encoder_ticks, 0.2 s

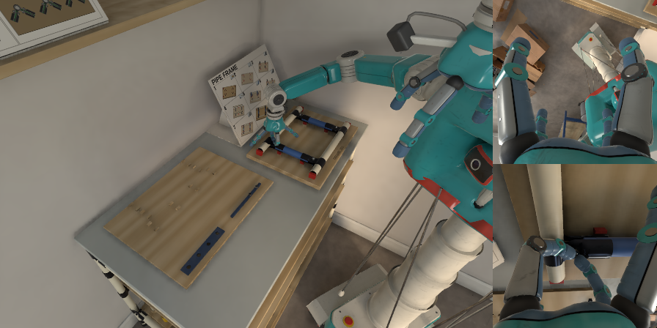R joints -17 71 4 89 75 -79 -85, 253 -630 850, -4 6 -100, 23 97 5, 3, tips 0 -8 110, 96 0 108, 0 8 110, -96 0 108. L joints 132 19 -76 41 -57 115 -31, 417 -17 1390, 0 0 -100, 0 -100 0, 126, tips 0 73 123, 73 0 123, 0 -73 123, -73 0 123. Torso joints 524. Base. Camera 770 129 1616, -33 -64 -70, -89 45 0
1854,2851,2088,3055,2904,1152,1081,3,0,-8,110,96,0,108,0,8,110,-96,0,108,3550,2259,1183,2519,1403,3353,1699,126,0,73,123,73,0,123,0,-73,123,-73,0,123,524,0,0,2048

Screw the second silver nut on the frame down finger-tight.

1856,2827,2109,3056,2879,1134,1382,4,0,-9,112,96,0,108,0,10,111,-96,0,109,3550,2256,1183,2515,1402,3354,1697,126,0,73,123,73,0,123,0,-73,123,-73,0,123,523,0,0,2048
